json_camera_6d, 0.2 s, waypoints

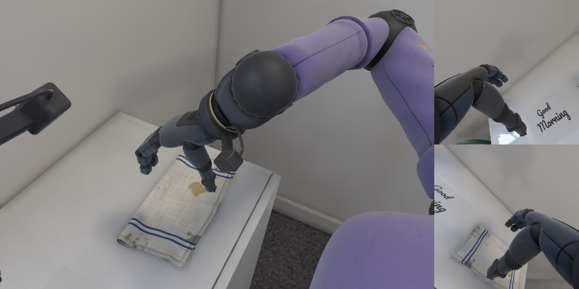R -56 43 506, -6 72 69, -92 -30 24, 83, tips 17 -10 104, 26 91 107, 7 91 107. L -215 76 263, -6 73 68, 89 34 -29, 83, tips 17 11 104, 26 -92 107, 7 -92 107. Camera 1324, 6 -73 -68
{"right": {"position": [-0.056, 0.043, 0.506], "rotation": [-0.383, 0.618, -0.687, -0.922, -0.305, 0.240], "gripper": 0.083, "thumb": [0.017, -0.010, 0.104], "index": [0.026, 0.091, 0.107], "middle": [0.007, 0.091, 0.107]}, "left": {"position": [-0.215, 0.076, 0.263], "rotation": [0.443, -0.587, 0.678, 0.894, 0.342, -0.289], "gripper": 0.083, "thumb": [0.017, 0.011, 0.104], "index": [0.026, -0.092, 0.107], "middle": [0.007, -0.092, 0.107]}}

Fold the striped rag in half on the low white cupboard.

{"done": true}
